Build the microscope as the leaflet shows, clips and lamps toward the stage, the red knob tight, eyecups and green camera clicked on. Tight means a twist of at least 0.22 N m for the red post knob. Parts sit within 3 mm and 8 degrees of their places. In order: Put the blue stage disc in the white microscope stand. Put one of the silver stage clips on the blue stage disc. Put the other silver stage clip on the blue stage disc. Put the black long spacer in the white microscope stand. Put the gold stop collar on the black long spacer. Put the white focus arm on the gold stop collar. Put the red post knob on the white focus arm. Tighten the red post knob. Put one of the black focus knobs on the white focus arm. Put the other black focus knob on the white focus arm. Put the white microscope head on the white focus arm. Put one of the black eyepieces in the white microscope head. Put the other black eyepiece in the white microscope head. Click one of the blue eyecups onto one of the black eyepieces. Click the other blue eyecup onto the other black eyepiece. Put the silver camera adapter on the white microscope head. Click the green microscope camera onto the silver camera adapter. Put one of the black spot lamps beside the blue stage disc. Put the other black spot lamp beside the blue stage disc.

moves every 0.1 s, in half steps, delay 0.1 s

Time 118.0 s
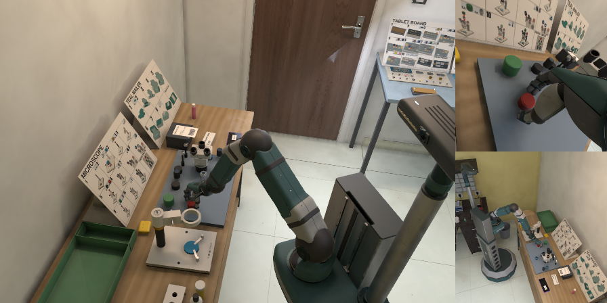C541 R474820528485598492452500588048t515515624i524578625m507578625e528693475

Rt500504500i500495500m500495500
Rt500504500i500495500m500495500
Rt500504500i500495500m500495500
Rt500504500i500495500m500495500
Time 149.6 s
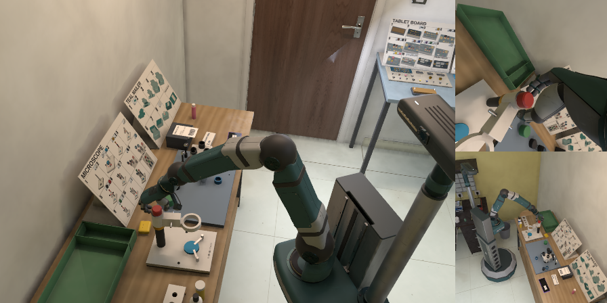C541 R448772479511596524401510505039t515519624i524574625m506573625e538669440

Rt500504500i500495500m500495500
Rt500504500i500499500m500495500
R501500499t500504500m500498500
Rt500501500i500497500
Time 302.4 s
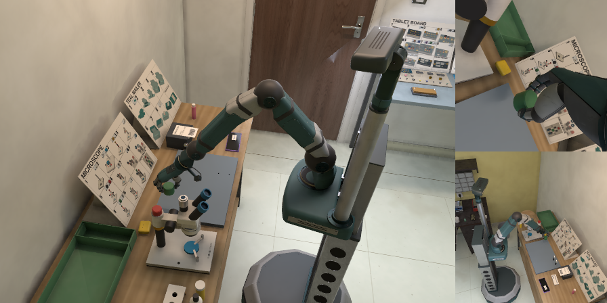C541 R452793527496598521403501477038t515519624i524573625m506573625e541679524

R519382454504486496500
R521378452503486497500
R519378454503488497500
R518378455501488499500
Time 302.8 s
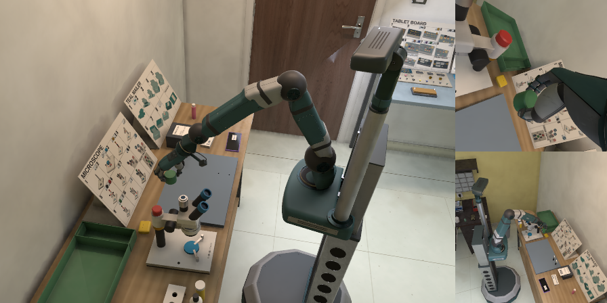C541 R457764516496597523406504466038t515520624i524573625m506573625e561666520

R519380454501488499500
R522384445501488499500
R525390437500486500500
R528406420497484500500
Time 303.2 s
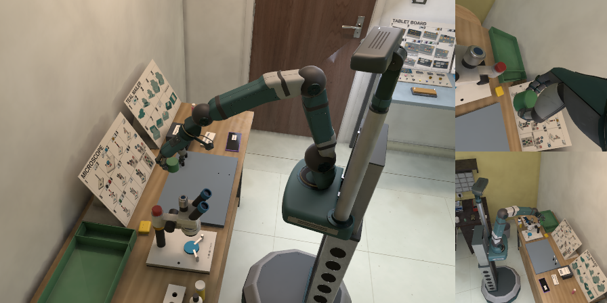C541 R460741507494597524409504458038t515520624i524573625m506573625e571663519

R534424403497484500500
R537454394494482500500t501527493m500488497
R537484397494484500500
R530518413496486499500
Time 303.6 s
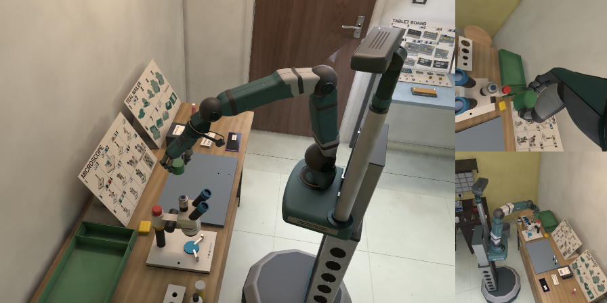C541 R468728487490597520415503447038t515520624i524573625m506573625e579661517

R521542435496490499500
R512554463
R506552483
R503538494
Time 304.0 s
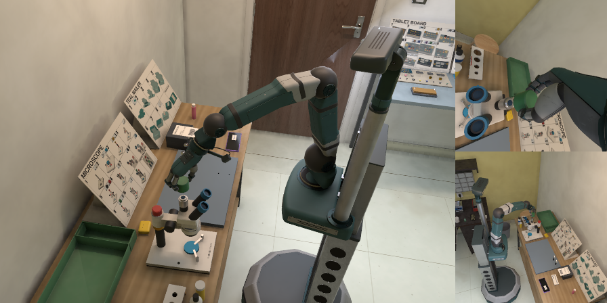C541 R471737476490598518418502443038t514520624i524573625m506573625e579661515

R503524497
hold
R501502499
hold
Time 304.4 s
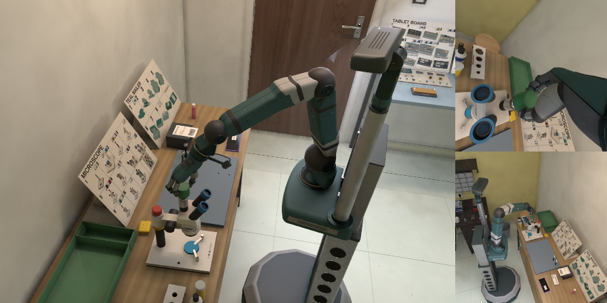C541 R472742475490598518418502442038t514520624i524573625m506573625e578661514

hold
R500510500501496504500
R500518500503494506500
R500518500
R500514500
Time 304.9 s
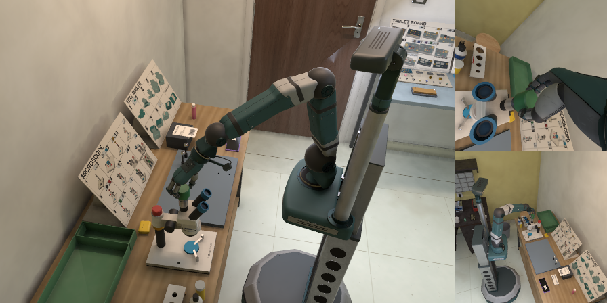C541 R471745475487597518420501440038t514520624i524573625m506573625e577662514

Rt503527493
hold
hold
R500506500
R500512500
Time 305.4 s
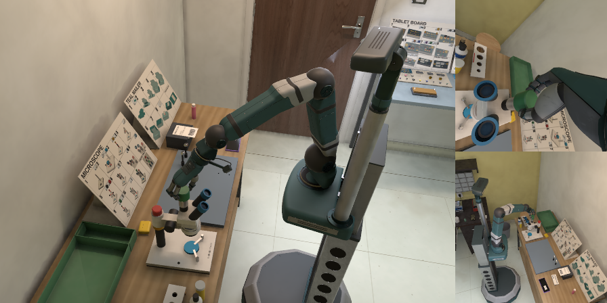C541 R472746475487597518420501440038t514520624i524573625m506573625e577662514

R501510499
hold
R500502500
R500496500
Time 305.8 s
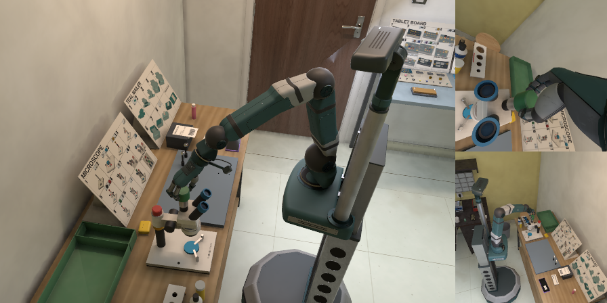C541 R472746475487597518420500440038t514520624i524573625m506573625e577662514

R500494500
R500490500
R500490500
R500494500
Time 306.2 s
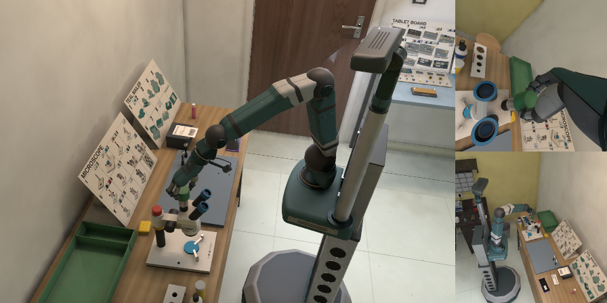C541 R472745475487597518420501440038t514520624i524573625m506573625e577662514

hold
Rt504527492i498486497
hold
hold
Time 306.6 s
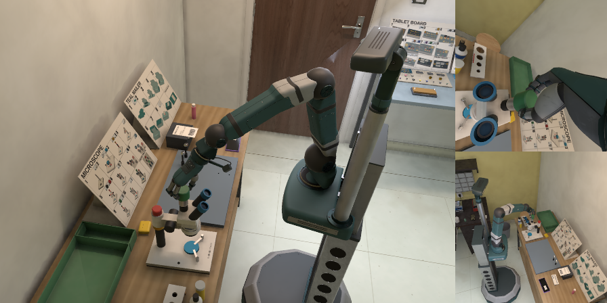C541 R472745475487597518420501440038t515520624i524573625m506573625e577662514

hold
hold
R500506500
R500512500
hold
